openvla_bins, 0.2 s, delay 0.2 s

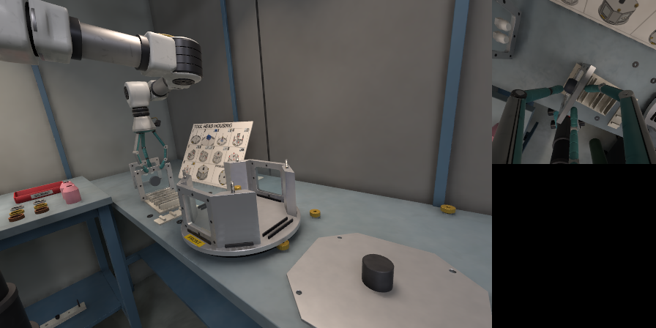R -378 14 909, 10 96 24, 64 12 -76, 51, tips 0 -32 200, 28 16 199, -28 16 199. Base. Camera 328, -10 -96 -25

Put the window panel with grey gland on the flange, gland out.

128 128 128 128 128 128 75 128 128 128 128 128 128 128 128 128 128 128 128
